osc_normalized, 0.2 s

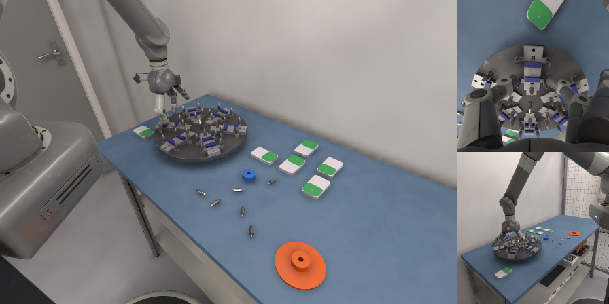R 628 2 112, 1 0 -100, 100 0 1, 56, tips 0 -41 176, 30 125 157, 0 39 178, -30 125 157. Base. Camera -147 -376 556, 78 16 -61, 17 -98 -5

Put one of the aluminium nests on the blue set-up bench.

[-0.002, 0.000, -0.148, 0.000, 0.000, 0.000, 0.38, 0.000, 0.014, 0.000, 0.000, 0.000, 0.000, 0.000, -0.017, 0.000, 0.000, 0.000, 0.000, 0.000, 0.000, 0.000]
